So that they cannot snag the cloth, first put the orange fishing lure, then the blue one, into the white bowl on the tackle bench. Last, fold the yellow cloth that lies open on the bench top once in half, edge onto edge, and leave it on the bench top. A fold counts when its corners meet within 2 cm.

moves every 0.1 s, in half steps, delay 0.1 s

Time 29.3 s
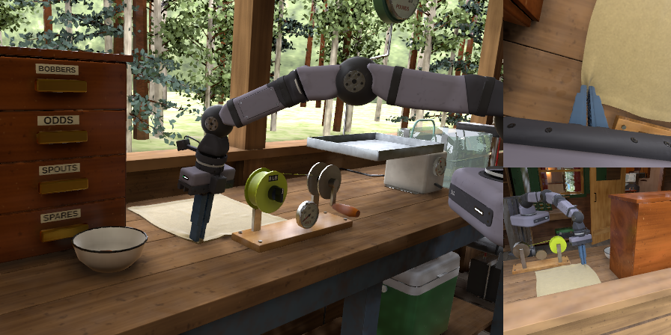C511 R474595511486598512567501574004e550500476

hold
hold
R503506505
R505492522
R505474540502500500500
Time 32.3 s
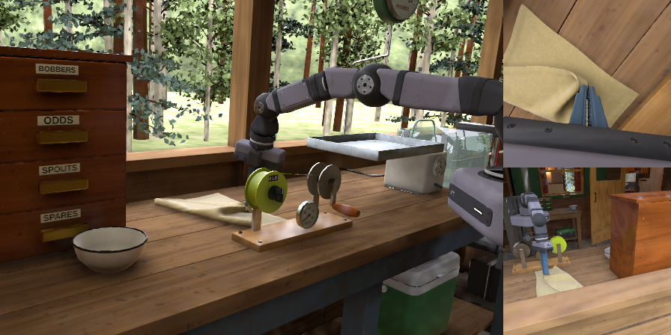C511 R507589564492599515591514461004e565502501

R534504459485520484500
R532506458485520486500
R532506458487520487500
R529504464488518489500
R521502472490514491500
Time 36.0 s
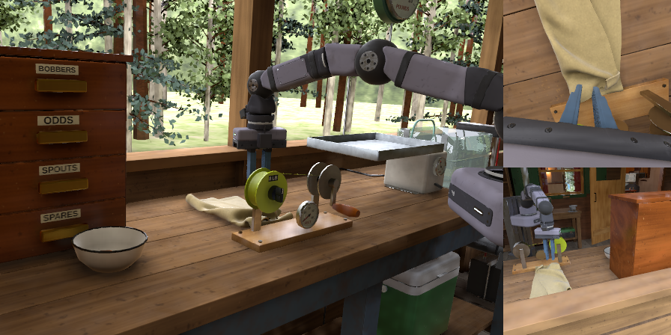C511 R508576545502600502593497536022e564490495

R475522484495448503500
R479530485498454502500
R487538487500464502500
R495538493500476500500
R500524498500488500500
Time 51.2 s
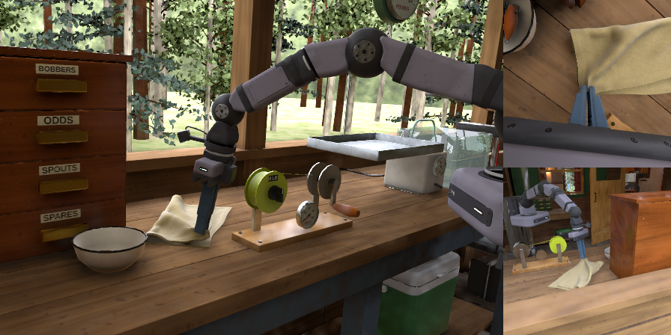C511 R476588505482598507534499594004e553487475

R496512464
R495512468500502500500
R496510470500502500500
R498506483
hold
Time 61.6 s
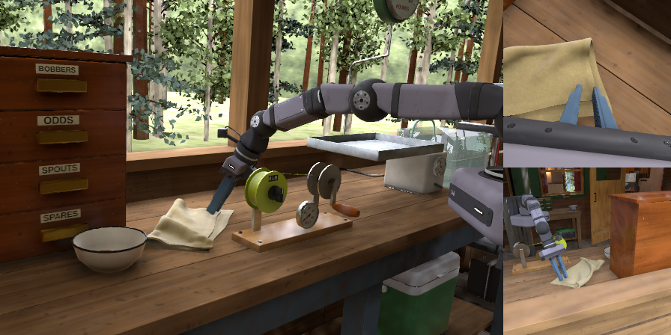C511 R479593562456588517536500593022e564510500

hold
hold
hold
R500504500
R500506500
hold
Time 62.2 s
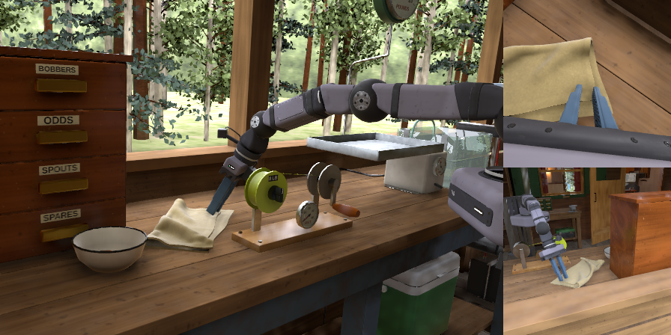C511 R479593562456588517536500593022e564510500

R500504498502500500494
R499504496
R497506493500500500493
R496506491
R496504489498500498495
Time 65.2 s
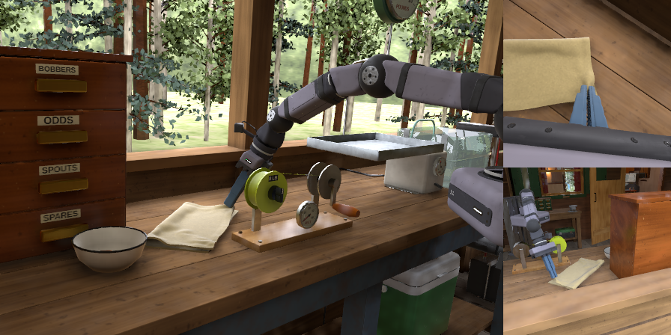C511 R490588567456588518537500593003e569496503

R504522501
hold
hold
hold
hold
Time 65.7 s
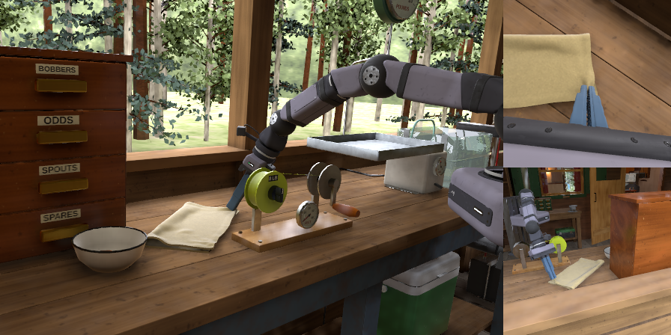C511 R492591567456588518537500593003e569497503

R500500502500498500519
hold
hold
hold
R503486497500502500503
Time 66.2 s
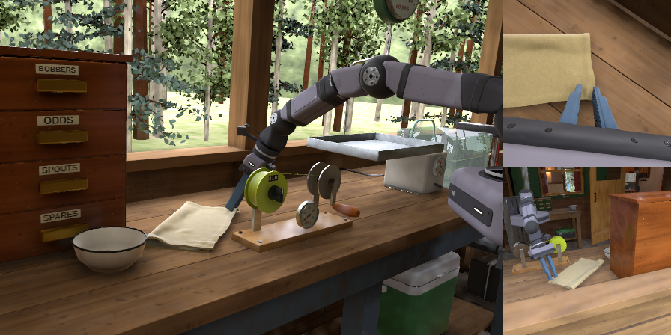C511 R492591568456588517536500593022e569497504

R509458496
R515428495500500500517
R522412493
R523402491500500500520
R523400491
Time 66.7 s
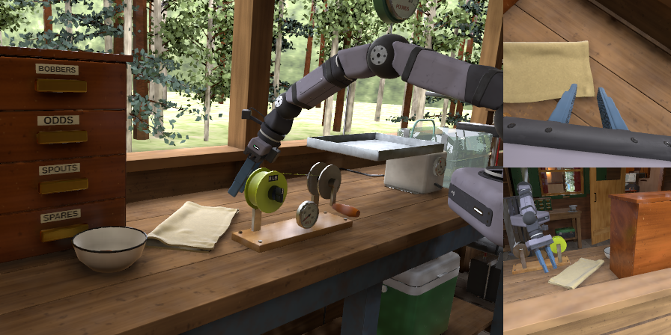C511 R495577566456588518537499593042e572484501

R521414490498500498508
R515440495
R507468497
R502490498
R500498500
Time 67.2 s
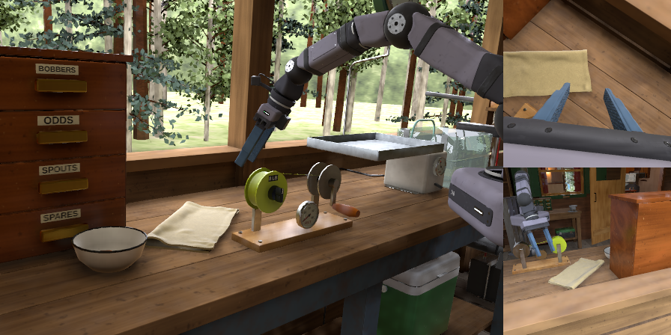C511 R500558564456588518537499593071e577471497

hold
hold
hold
hold
hold
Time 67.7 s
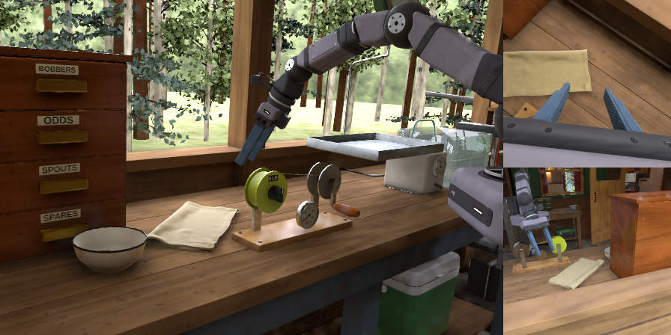C511 R500557564457588518537500593071e577471497

hold
hold
hold
hold
hold
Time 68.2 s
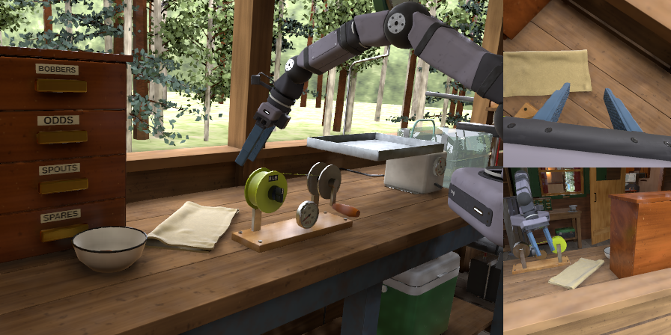C511 R500557564457588518537500593071e577471497

done
